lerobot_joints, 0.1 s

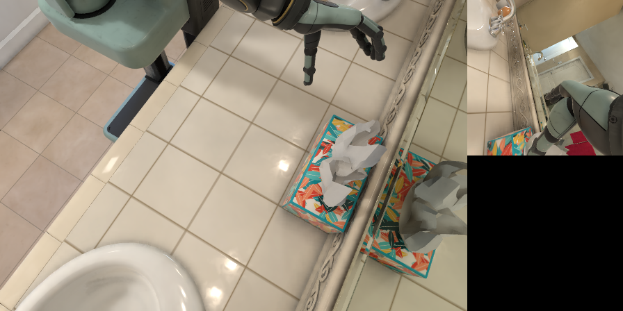R joints -86 104 47 50 29 -48 -67, 27 658 210, 16 57 -81, -72 63 30, 96, tips 15 -12 123, 21 106 124, 4 106 125, -13 107 122. Torso joints 605. Camera 387 641 601, -27 -15 -95, -50 87 0
{"j1.pos": -85.7, "j2.pos": 104.4, "j3.pos": 46.7, "j4.pos": 50.5, "j5.pos": 29.4, "j6.pos": -48.3, "j7.pos": -67.5, "grip.pos": 100, "thumb_x.pos": 15.0, "thumb_y.pos": -12.0, "thumb_z.pos": 123.1, "index_x.pos": 21.1, "index_y.pos": 105.7, "index_z.pos": 124.2, "middle_x.pos": 4.0, "middle_y.pos": 106.3, "middle_z.pos": 125.3, "ring_x.pos": -12.5, "ring_y.pos": 106.8, "ring_z.pos": 121.6, "t1.pos": 605.0}

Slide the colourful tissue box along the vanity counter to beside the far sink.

{"j1.pos": -86.7, "j2.pos": 102.5, "j3.pos": 66.7, "j4.pos": 70.4, "j5.pos": 24.9, "j6.pos": -59.1, "j7.pos": -71.4, "grip.pos": 100, "thumb_x.pos": 14.9, "thumb_y.pos": -11.9, "thumb_z.pos": 123.1, "index_x.pos": 21.1, "index_y.pos": 105.6, "index_z.pos": 124.3, "middle_x.pos": 3.9, "middle_y.pos": 106.2, "middle_z.pos": 125.3, "ring_x.pos": -12.6, "ring_y.pos": 106.7, "ring_z.pos": 121.6, "t1.pos": 605.0}
